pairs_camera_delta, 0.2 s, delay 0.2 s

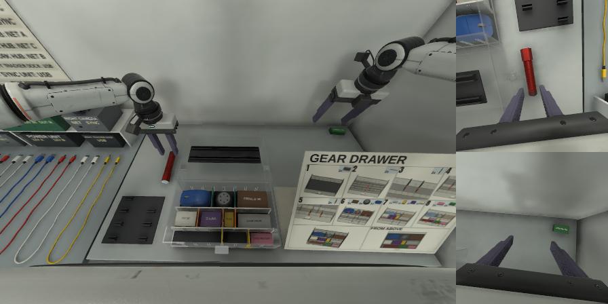R 398 -128 593, 0 38 92, 100 7 -4, 100. L -230 -3 593, 0 62 79, -100 0 0, 42. Base. Head 0 52. Camera 517, 0 -62 -79

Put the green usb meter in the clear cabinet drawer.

R: position x=+56 y=-2 z=+35 rotation rx=+3.0 ry=+0.9 rz=-0.1 | L: position x=+0 y=+0 z=+0 | head pan=+0.1 tilt=+0.0
